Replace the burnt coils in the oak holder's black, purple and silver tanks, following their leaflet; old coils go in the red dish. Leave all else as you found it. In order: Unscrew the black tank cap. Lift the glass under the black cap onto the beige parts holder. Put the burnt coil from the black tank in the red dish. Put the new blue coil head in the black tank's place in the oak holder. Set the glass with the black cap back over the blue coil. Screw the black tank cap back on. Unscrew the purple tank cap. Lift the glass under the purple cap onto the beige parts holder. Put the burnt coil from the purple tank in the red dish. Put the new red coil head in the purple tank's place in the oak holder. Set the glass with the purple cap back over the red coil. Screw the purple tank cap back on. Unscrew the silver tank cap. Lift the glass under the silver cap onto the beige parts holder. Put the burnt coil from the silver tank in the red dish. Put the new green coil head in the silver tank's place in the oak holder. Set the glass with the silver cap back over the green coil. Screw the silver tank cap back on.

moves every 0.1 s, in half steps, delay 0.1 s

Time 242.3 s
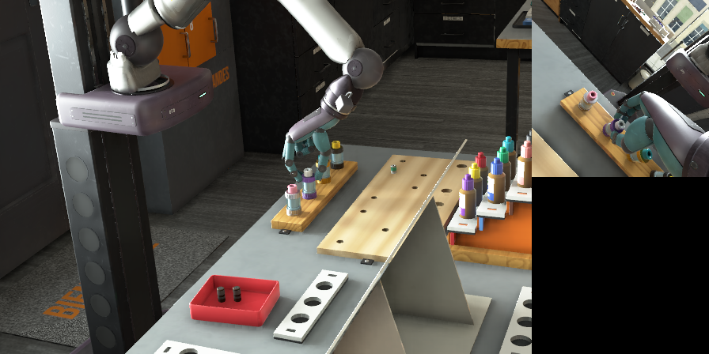C523 R509667652500600498401500517021t515529624i524565625m506564625r490543556l478542551e489560700

R499498497500490500500t501503500i500499500m500499500
R499498497500470500500t501498500i500501500m500501500
R499500497500430500500t501497500i500503500m500503500e489474530
R498500499500394500500t500494500i500507500m500508500r500500501l500500501
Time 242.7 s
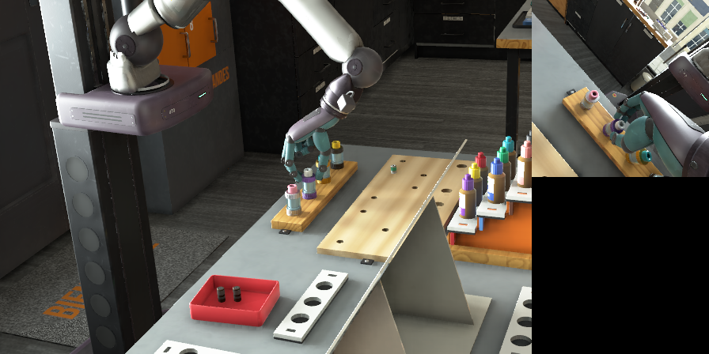C523 R509667652500600499400500509024t516527624i524566625m505566626r490543556l478542551e489560700

R499498502500366500500t500492500i500509500m501511499r500498503l500500503
R499496502500356500500i500506500m501507499r500499503l500499503
R499496502500352500500r500498506l501498505
R498498499500350500500t499499500r500499505l500499503e446438544
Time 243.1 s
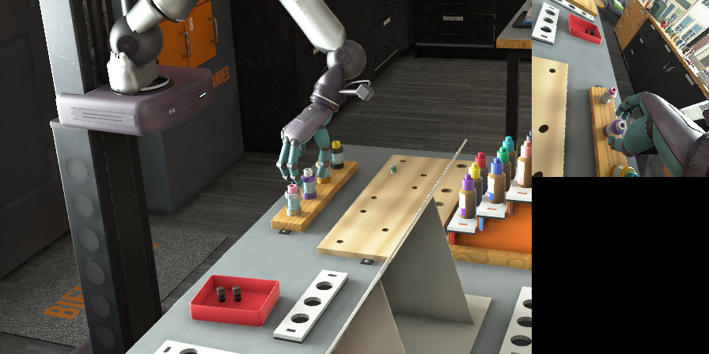C523 R509667651501600499417500444041t516519624i524575625m506576625r490542559l478541554e485552708

R498498499498350499500m500499500r500500503l500500503
R498500504500356500500r500500502l500500502
R499500506500380500500r500500502
R499502508500404500500
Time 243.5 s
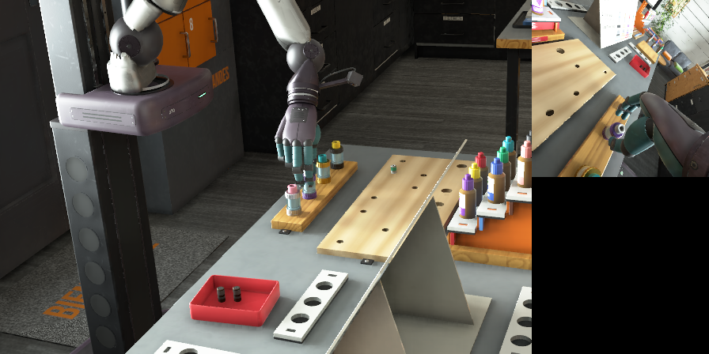C523 R509667651501600500483500402041t515519624i524575625m506575625r490541564l478540558e477543715

R498502505501424498500r500500501l501500501
R496504505502432501500
R494502504504426502500l500499501e576576615
R497498503502412501500e581592598
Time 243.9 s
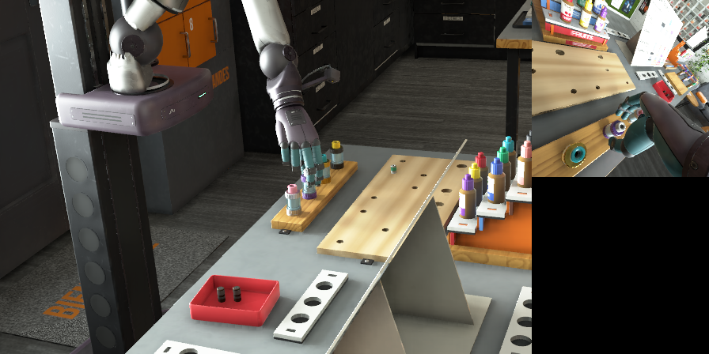C523 R509668651501600501527501404041t515519624i524575625m506575625r490541566l479540559e478544723

R500492500499396497500
R505490498498378495500
R502494496498366495500l501500500e542546425
R499496497500358496500
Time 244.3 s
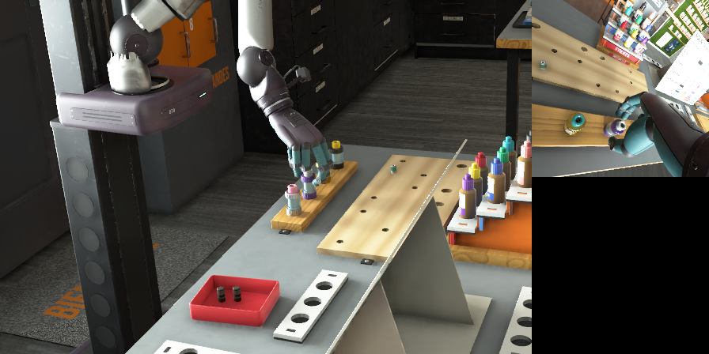C523 R509668652499600502574502433041t515519624i524575625m506575625r490541566l478539560e490556733

R496498498501354498500
R496498498501352498500e517538378
R495498498503350499500
R496498498503350499500
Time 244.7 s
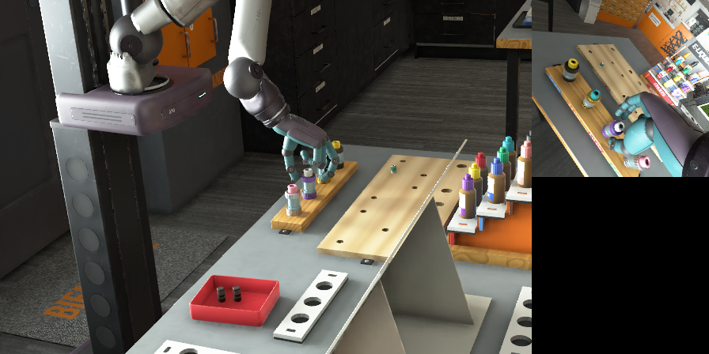C523 R509668651498600500600502506041t515519624i524575625m506575625r490541566l479539560e494562717

R496498498504350500500
R496498498504352500500e516556435
R496498498504352500500
R498500499503352499500
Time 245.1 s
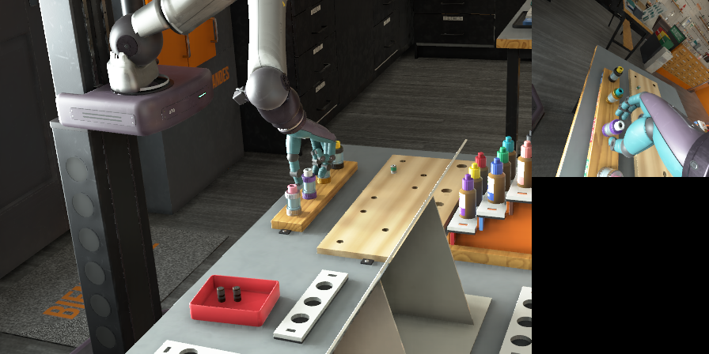C523 R509667651498600500564502577041t515519624i524575625m506575625r490541566l479539560e496569704

R498500499503352499500
R498498499502352501500
R498498499502352501500
R500498500500352500500
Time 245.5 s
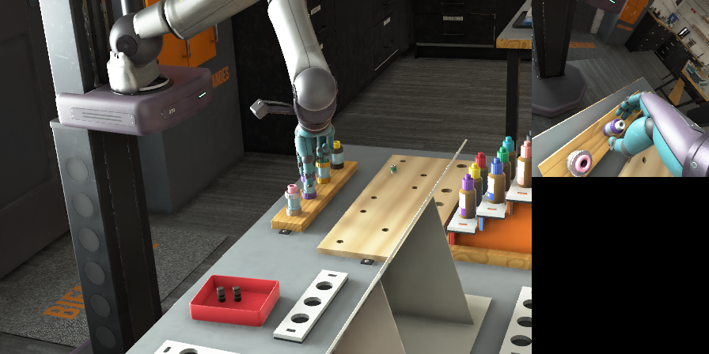C523 R509667651499600499488501599041t515519624i524575625m506575625r490541566l479539560e499577701

R500498500500352500500e525526572
R500498500500352500500
R500500500499350502500
R502500501500350500500e510512629
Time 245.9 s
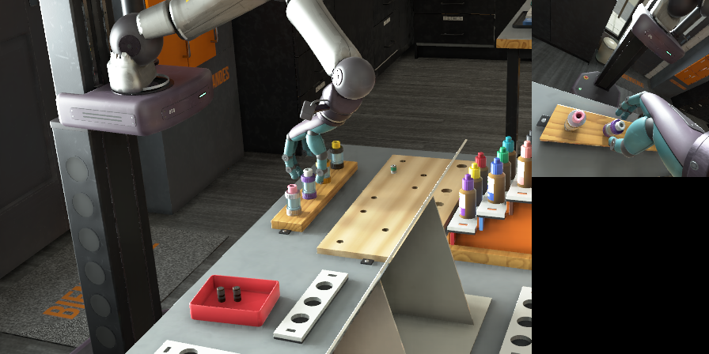C523 R509667652500600498420501560041t515519624i524575625m506575625r490541566l479539560e502580711

R500500500500350500500e509536657
R500500500500350500500e502554672
R501498498497358501500e490552664
R499496497497396501500
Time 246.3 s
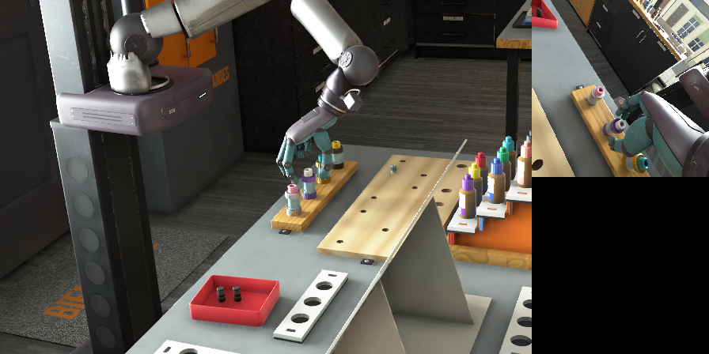C523 R509668652501600500401501483041t515519624i524575625m506575625r490541566l479539560e504584733

R499496497497440501500e489522569
hold
R499498497498492499500
hold
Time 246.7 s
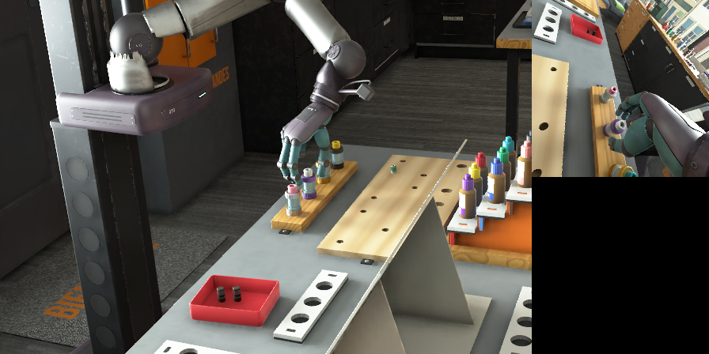C523 R509668652501600499413500450041t515519624i524575625m506575625r490541566l479539560e502588747

hold
hold
R498500499500504500500t500512500i500489500m500489500
R498502499500508500500
R498502499500510500500t500505500i500495500m500496500
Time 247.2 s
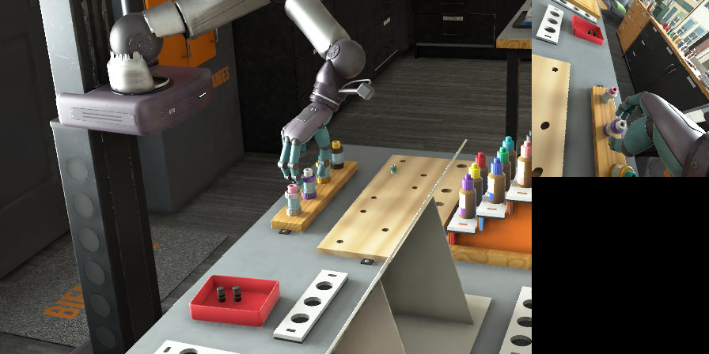C523 R509667652501600499414500450036t515521624i524572625m506572625r490541566l479539560e502588748

R498502499500514500500t501504499m500499499l500500499
R497500501500530500500t501512497i499497499m500495498r500500497l500500498
R496500500500552500500t502519494i499492498m499491497l501500497
R496500498501586498500r500500497
